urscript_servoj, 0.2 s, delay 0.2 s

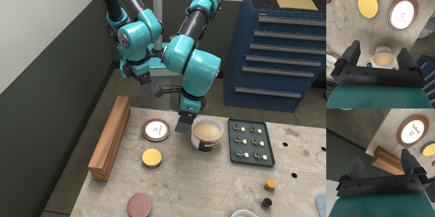R joints -24 28 105 -22 57 94, 573 -114 157, 0 0 -100, 84 54 1, 94. L joints -21 54 53 -7 75 104, 768 26 169, 2 -23 -97, -99 15 -5, 94. Camera 1227 -76 694, -69 6 -72, 8 100 1
servoj([-0.4123, 0.4928, 1.8272, -0.3805, 0.9959, 1.6482]) # right
rq_move(0) # right
servoj([-0.3724, 0.9460, 0.9190, -0.1239, 1.3065, 1.8128]) # left
rq_move(0) # left

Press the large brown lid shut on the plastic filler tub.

servoj([-0.4179, 0.5383, 1.8895, -0.4098, 0.8986, 1.9091]) # right
servoj([-0.3791, 1.0633, 0.7816, -0.1159, 1.2758, 2.0929]) # left
